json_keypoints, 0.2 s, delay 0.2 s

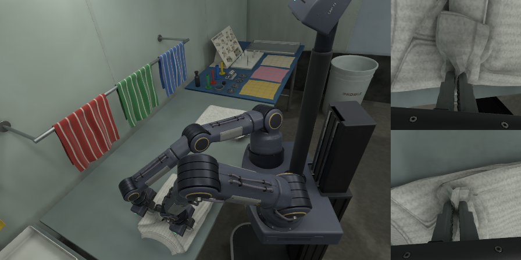R 577 63 867, -12 -26 -96, -41 -87 28, 8. L 407 142 867, -12 -26 -96, -41 -87 28, 4. Base. Camera 249 660 1772, 12 -78 -61, -99 -6 -11
{"right": {"points": [591.3, 93.5, 982.5, 582.5, 74.7, 863.5, 571.0, 50.6, 871.4]}, "left": {"points": [421.8, 172.9, 982.2, 402.2, 131.9, 870.5, 412.0, 152.6, 863.7]}, "base": [0.0, 0.0, 0.000]}

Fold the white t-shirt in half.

{"right": {"points": [591.2, 91.5, 976.3, 584.2, 75.0, 857.1, 574.1, 53.9, 863.0]}, "left": {"points": [420.4, 172.2, 977.3, 403.1, 136.8, 863.5, 411.4, 154.3, 858.5]}, "base": [0.1, 0.2, 0.000]}
